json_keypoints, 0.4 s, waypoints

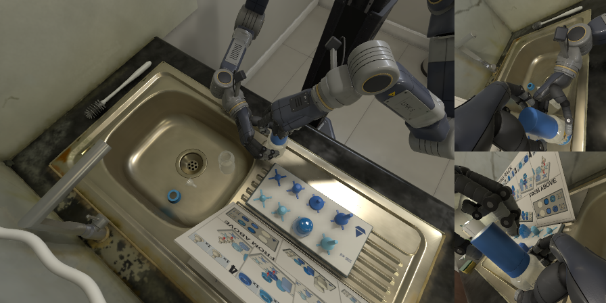R 443 81 210, -36 90 -26, 93 37 0, 52, tips 15 12 125, 21 79 126, 4 79 126, -12 79 122, -27 79 109. L 443 80 299, 0 0 -100, -71 71 0, 60, tips 15 -9 125, 24 -84 126, 6 -84 125, -10 -40 66, -22 -39 59. Base. Camera 748 197 835, -28 -30 -91, -66 75 -4
{"right": {"points": [485.7, -27.1, 241.5, 409.2, 67.1, 210.2, 476.5, 93.9, 210.4], "thumb": [15.0, 11.7, 124.6], "index": [20.8, 79.3, 125.7], "middle": [4.1, 79.1, 125.7], "ring": [-12.3, 79.4, 121.7], "little": [-27.4, 79.5, 109.2]}, "left": {"points": [442.7, 80.5, 418.5, 414.8, 108.5, 298.4, 471.2, 51.9, 298.7], "thumb": [15.3, -9.2, 124.8], "index": [24.2, -83.9, 125.7], "middle": [6.4, -84.2, 125.4], "ring": [-10.0, -40.3, 66.1], "little": [-21.6, -39.3, 59.3]}, "base": [0.0, 0.0, 0.000]}

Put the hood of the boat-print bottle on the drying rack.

{"right": {"points": [485.7, -27.2, 241.5, 417.6, 70.4, 210.2, 468.1, 90.6, 210.4], "thumb": [17.6, 47.6, 116.0], "index": [20.8, 62.5, 122.7], "middle": [4.1, 69.7, 123.8], "ring": [-12.4, 73.9, 121.2], "little": [-27.3, 76.4, 109.1]}, "left": {"points": [442.5, 80.4, 418.7, 414.5, 108.6, 298.6, 471.2, 51.6, 298.9], "thumb": [15.4, -8.8, 124.8], "index": [24.2, -84.1, 125.7], "middle": [6.3, -84.4, 125.4], "ring": [-10.0, -39.9, 65.6], "little": [-21.3, -39.3, 59.4]}, "base": [-0.1, -0.1, 0.000]}
